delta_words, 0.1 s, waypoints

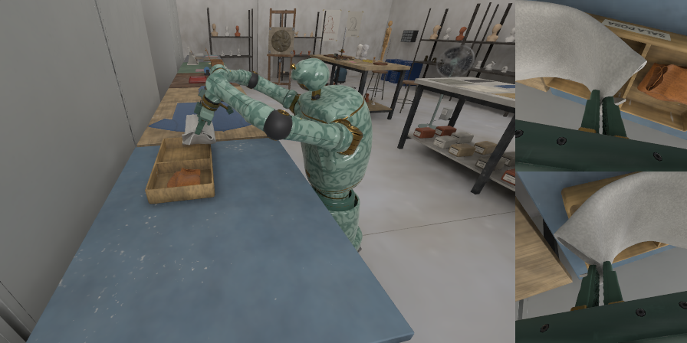R -275 350 1120, -47 82 -34, 31 -20 -93, 8. L -241 355 928, -48 87 14, 10 21 -97, 6. Base. Camera 525, 0 51 86, 100 -1 0

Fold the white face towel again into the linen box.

R left 39 down 1 away 15 tipaway 1 tipright 3 close 2 L left 41 down 12 away 17 tipaway 0 close 2 B500500500
